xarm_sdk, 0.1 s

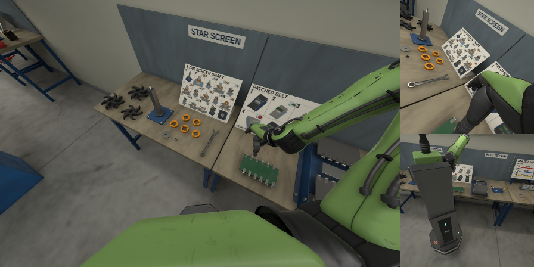R 406 -260 250, 0 0 -100, 100 0 0, 96, tips 15 -12 123, 21 106 124, 4 106 125, -13 107 122. Base. Head -5 56. Camera 120 -6 774, 55 -4 -83, -8 -100 0
arm.set_servo_cartesian([405.7, -260.3, 250.5, 179.9, -0.1, 90.1])
arm.set_gripper_position(850)
arm.move_thumb(14.9, -12.0, 123.1)
arm.move_index(21.1, 105.6, 124.2)
arm.move_middle(3.9, 106.2, 125.3)
arm.move_ring(-12.6, 106.7, 121.6)
base.move(0.0, 0.0, 0.0)
head.move(-4.5, 56.2)

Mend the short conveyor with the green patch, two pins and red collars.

arm.set_servo_cartesian([406.8, -259.7, 250.3, 180.0, 0.0, 90.1])
base.move(0.0, 0.0, -3.7)
